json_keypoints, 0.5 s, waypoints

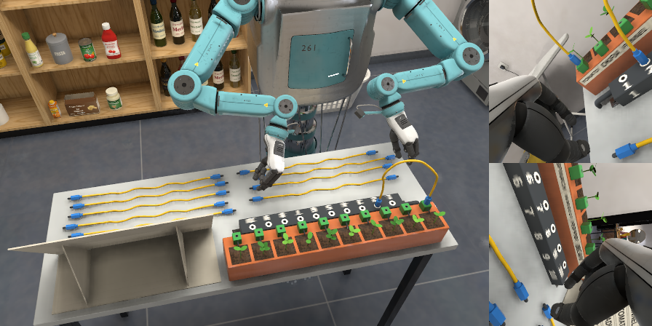R 447 -267 86, 4 -58 -82, 100 2 3, 14, tips 15 26 124, 15 67 125, 6 43 75. L 450 176 95, 18 18 -97, -94 -26 -23, 14, tips 15 -26 124, 15 -68 125, 7 -43 74. Base. Camera 1208 -446 987, -68 12 -72, 19 98 -1
{"right": {"points": [441.8, -197.6, 183.7, 429.5, -267.1, 85.1, 463.8, -266.3, 86.3], "thumb": [15.3, 25.8, 124.3], "index": [15.0, 66.7, 125.2], "middle": [6.2, 43.3, 74.7]}, "left": {"points": [428.2, 154.0, 210.9, 434.2, 171.7, 91.1, 466.5, 180.6, 99.0], "thumb": [14.7, -26.2, 124.3], "index": [15.0, -67.9, 125.4], "middle": [6.7, -43.4, 73.9]}, "base": [0.0, 0.0, 0.000]}

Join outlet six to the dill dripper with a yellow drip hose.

{"right": {"points": [441.8, -197.7, 184.0, 429.5, -267.1, 85.4, 463.9, -266.2, 86.5], "index": [14.5, 67.6, 125.4], "middle": [6.6, 43.0, 74.3]}, "left": {"points": [441.6, 87.9, 160.1, 428.6, 157.0, 61.3, 463.2, 156.4, 62.3], "thumb": [14.7, -26.3, 124.3], "index": [14.9, -67.4, 124.9], "middle": [6.6, -43.5, 74.1]}}
